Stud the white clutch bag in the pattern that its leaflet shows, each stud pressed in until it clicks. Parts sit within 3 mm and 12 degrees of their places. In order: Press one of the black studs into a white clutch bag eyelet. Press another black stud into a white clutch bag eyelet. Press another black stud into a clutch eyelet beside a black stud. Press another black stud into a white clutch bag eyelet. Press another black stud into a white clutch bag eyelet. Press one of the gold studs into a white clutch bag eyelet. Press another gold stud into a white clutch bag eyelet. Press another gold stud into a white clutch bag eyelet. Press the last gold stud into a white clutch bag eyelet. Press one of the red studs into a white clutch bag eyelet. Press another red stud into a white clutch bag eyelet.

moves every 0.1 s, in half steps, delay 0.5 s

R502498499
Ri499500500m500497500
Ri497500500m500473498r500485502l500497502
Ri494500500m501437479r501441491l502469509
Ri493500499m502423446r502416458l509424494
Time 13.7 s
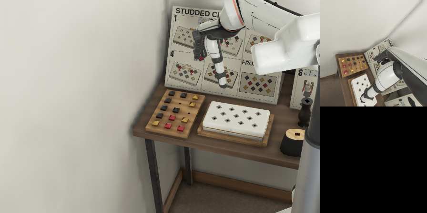C540 R521693524498600503465497593136t521485675i530648677m506649678r482650673l460647646e585623398

Rm503444439r503428424l511413455
Rm502476456r501467433l506445432
Rm501495483r501494464l502484451
Rm500498491l501501481
Ri499501500m500500493r501500498l501501494
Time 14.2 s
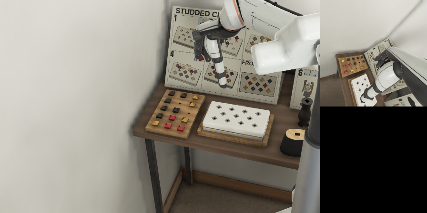C540 R521693524498600503465497594119t521485675i525648677m506601667r483609671l461627653e585623398

R492498506500498503500t500506501i499496500l501501495
R478496517495494507500t500511501i500490500l500501496
R459496532493490508500t500513501i500488500
R443496544495488509500t500513500i500489500
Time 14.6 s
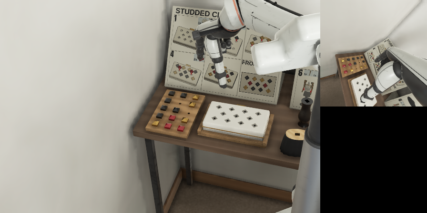C540 R521693524498600503465497594097t521484675i522643678m509562612r485557595l469554590e585623398

R434502549495490509500t500513500i500488500
R428512551493490511500t500513500i500488500
R434536546494490512500t500513500i500489500
R447562539496490511500t500512500i500488495
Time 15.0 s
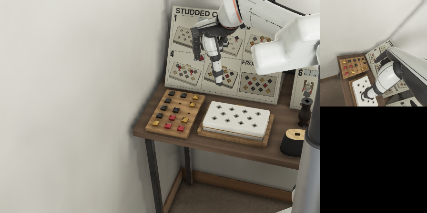C540 R515692528495600500461498592081t522495676i521633678m509562605r486557594l470555585e582622404

R464580528497492512500t500510499i500488489
R472590519495492514500t500509494i501488482
R483594514495492514500t500510486i502489483
R492598509496490511500t501509484i502490490
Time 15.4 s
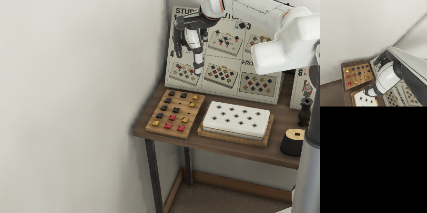C540 R500696538489599493453501588058t522511677i521619678m509562605r486557594l469555585e574623420

R499598506496490511500t500503491i502490496
R501598504496492511500t501505491i501494500
R502590503494492512500t502510494i501495500
R501576502494492512500t502511495i500497500
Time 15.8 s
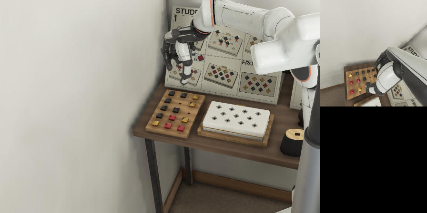C540 R493712542483598488448501585038t522523673i522603663m509562605r486557594l469555585e570625429

R503556500496492511500t501509498
R504538499498494507500
R504522499498496504500t500502500
R502514499
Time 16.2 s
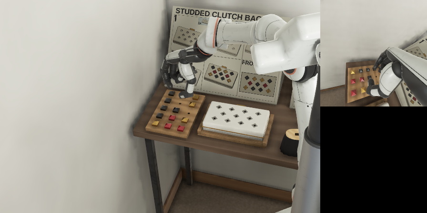C540 R491735543477596482440501580023t523533657i525593657m509562605r486557594l469555585e566630442

R502506499t500498500
Rt500501499i500496499m500500499r500501498l501500499
R502500499t500501500i500499500m500500501r500500499l501500500
Rt501503499i501497499m500500499r500500499l501500499
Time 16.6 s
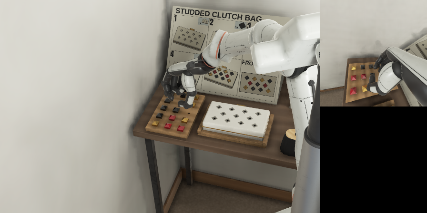C540 R491744543473594478436500577013t524542655i525591657m509562605r486557594l469555585e566633449

Rt500501500i500501500m500500501r500500501l500500501
Rl500500501
Rl500500501
Rl500500499
hold
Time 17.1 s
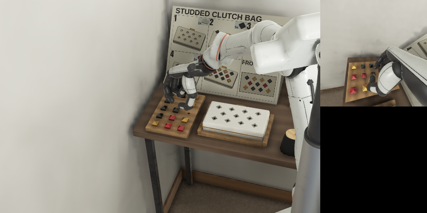C540 R491745543473594478436500577011t524543654i525589656m509561604r486557593l470555584e565633449

R502496496
Rl501500500
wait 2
R498510504
R496522508
R497526510
R498520507
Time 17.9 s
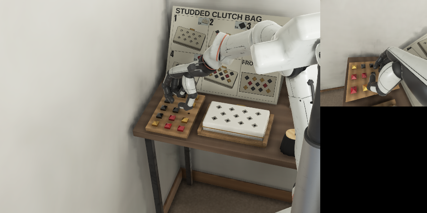C540 R491745543473594478436500577011t524543654i525590656m509561605r486557594l470555584e566633449

R500516503
R501514502
R503508500
R502504499
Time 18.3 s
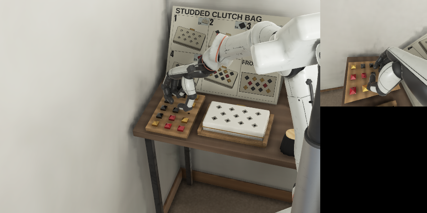C540 R490748544473594477436500577011t524543654i525590656m509561605r486557594l470555585e564635452

hold
hold
R502498499t500502500i500497500
Rt500505500i500495500
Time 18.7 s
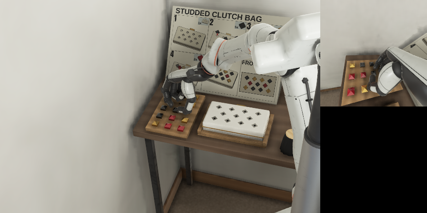C540 R490752545473594477436500577011t524543654i525590656m509561605r486557594l470555585e564636454

hold
Ri500495500
Rt500502500i501495500
Rt500502500i501495500
Rt500503500i501495500
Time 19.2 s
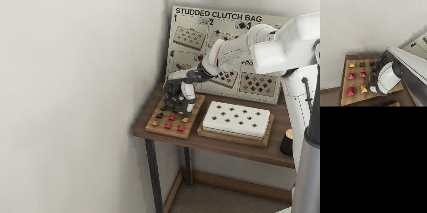C540 R490753545473594478436500577011t524544654i525590656m509561605r486557594l470555585e564636454

Rt500500499i500498498r500500499
Rt500502498i500496497m500501497r500500497l500500498
Rt501505497i501494496m500500495r500500496l501500496
Ri501495498r500500496
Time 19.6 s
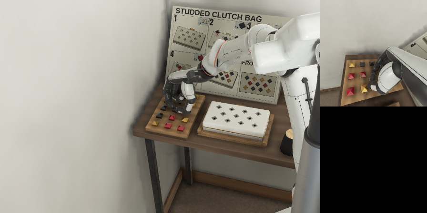C540 R490753545473594478436500577003t524548654i525585657m509561605r486557594l470555585e564636454

R502494499t500507498i501494498m500500495r500500496l501501496
R502488499m500500496r500500496l501501496
R502480499500502500500m500500496r500500496
R503472498500504500500m500500496r500501496l500501497
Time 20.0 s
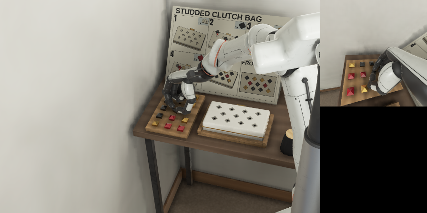C540 R490753545473594478436500577004t524547654i525583656m509562603r486557592l470556583e564636454

R511458494500510500500m500500496r500501496l500501497
R524446492500514500500m500500496r500501496l500501497
R546448487500516500500m500501496r499501496l500501497
R566460484500516500500
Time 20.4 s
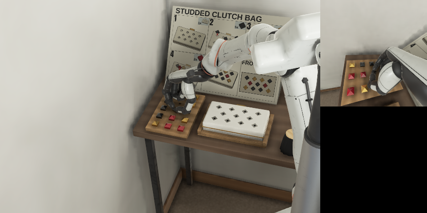C540 R490751545473594478436500577003t525548655i525583657m509562597r486557587l470557578e564635453

R576478484500516500500
R579490484500516500500m500501498r500502499l500501499
R579498481499514498500
R580500478499514498500
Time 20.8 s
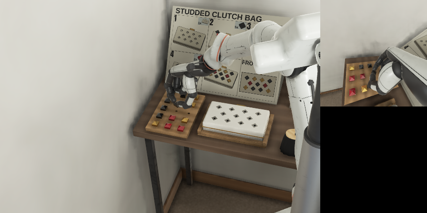C540 R494742544471594480443500582003t524548655i525583657m509562592r486558582l470558574e568630444

R574500481499516498500t501506497r499502499
R566502484499516498500
R549506487499512498500
R531508491499508498500
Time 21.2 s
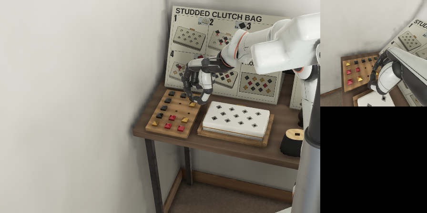C540 R508738542468593484453499588004t524548655i525583657m509563590r486558580l469559573e572627437

R515510496
R504508499499502498500
R499506498
R500502497
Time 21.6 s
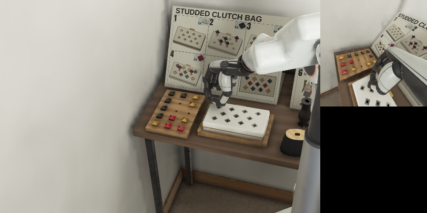C540 R524738539466593488464499593004t525548655i525583657m509564589r485561579l469559572e577624428

hold
hold
hold
R500500500500498500500
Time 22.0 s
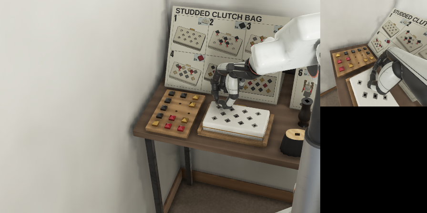C540 R528740538466593489468500595004t525548655i525583657m509564589r485561579l469559572e577624427

R500500497500496500500
R500504497
R502508499
R500512500
R500510500
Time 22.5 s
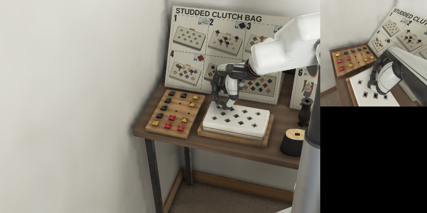C540 R528740538466594489468500595004t525548655i525583657m509564589r485561579l469559572e577624427

R500510497
R502508499
R502508499
hold
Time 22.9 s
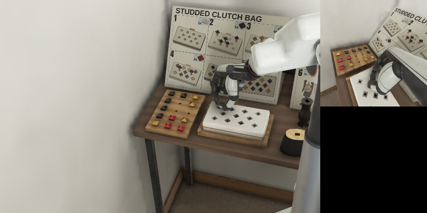C540 R528742538467594488466500594004t525548655i525583657m509564589r485561579l469559572e577624429

R502498499
hold
hold
hold
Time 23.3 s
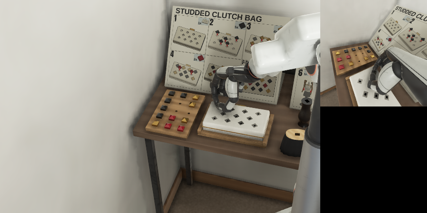C540 R528744538467593488466500594004t525548655i525583657m509564589r485561579l469559572e577625430

hold
hold
R500498497t500504498i501496498
Rt500501500i500499500
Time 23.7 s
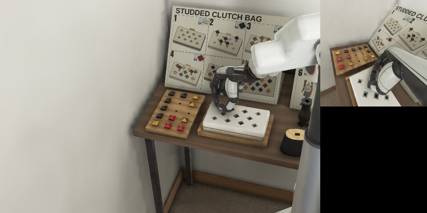C540 R528744538467594488466500594004t525548655i526583657m509564589r485561579l469559572e577625430

R502496496t500499500i500501500
R502492496500498500500t500498500i500502500
R500482500502496499500t500497500i500503500
R494474505502490499500t500497500
R476478521502478499500t500495500i499506500m500499506r500498505l501498504
R461488541503468498500t500497500i499505499m500499508l500498504
R461496541503464498500m500501510r500498510l501497508
R470498533504464499500m500500509r500499507l500499505
R475498527503466500500m500499508r500500505l501500504
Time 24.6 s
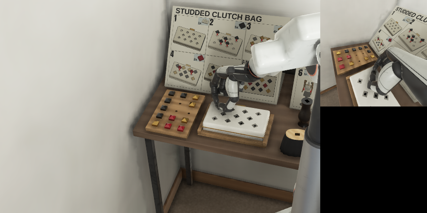C540 R528742538467594488465500594007t525546655i526585657m509564589r485561579l469559572e577624429

R475498527503466500500t500501500m500500503r500500503l501500502
R475498527504464499500i500499500m500500503r500500503l501500502
R474498525504464499500l500500502
R474498525504466499500r500499502l500500502
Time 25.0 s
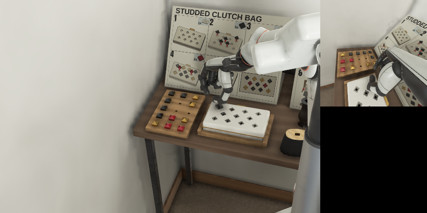C540 R520739544473595482443499582014t525542655i525591657m509563598r485558587l469556579e575628441

R474498525504466499500
R476500524504464499500l501499501
R474502523502464499500l501499501
R474504523502466499500
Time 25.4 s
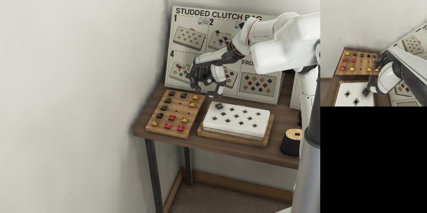C540 R515739548479596479425498566013t525543655i524591657m509562603r486558592l470556582e573633450

R474506525504464499500
R469514529504464499500
R465524533503466498500
R473528524502472499500
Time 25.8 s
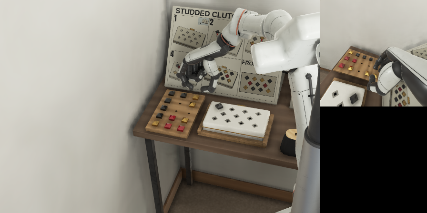C540 R508739553488597477408498540012t525543655i525591657m509562605r486557594l470556584e569643465

R489524511502478499500
R498516501
R499510498501498502500
R502504499
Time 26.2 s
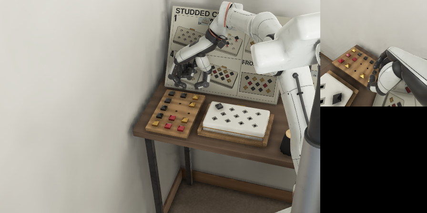C540 R503741557495597477401499517012t525543655i525591657m509562605r486557594l470555584e565652474

R503502498
hold
R502498499
hold
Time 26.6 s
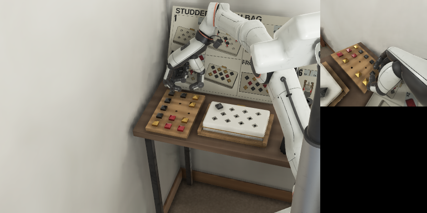C540 R500747560500598478400500500012t525543655i525591657m509562605r486557594l470555584e561663481

hold
R490510500
R481522502
R486524501
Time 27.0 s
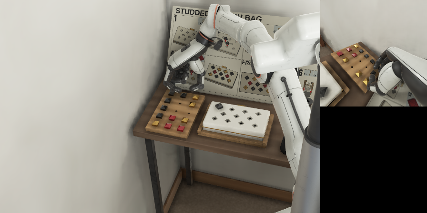C540 R500748560500598478400500501012t525543655i525591657m509562605r486557594l470555584e561663481

R496516501
R502508499
R502506499
R502500499
hold
